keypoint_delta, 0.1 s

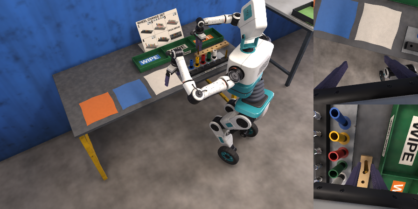R 257 1360 1799, 0 100 0, -46 0 89, 33. L 10 1245 1310, -16 98 13, 64 0 76, 128. Base. Camera 2264, -6 76 65, 100 8 0

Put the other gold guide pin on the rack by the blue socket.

R499509500 L500500500
